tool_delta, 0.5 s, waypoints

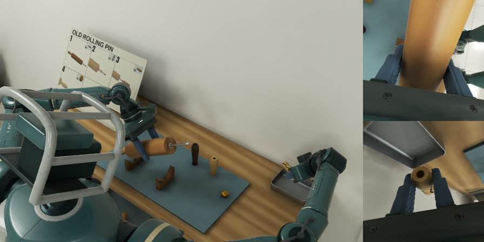R 347 998 965, -25 79 56, -90 3 -44, 25. L -97 949 1018, 45 82 -36, -63 0 -78, 54. Base. Camera 1957, 0 63 78, 100 1 0

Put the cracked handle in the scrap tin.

R518477524501495506475 L501501499500500500490 B500500500
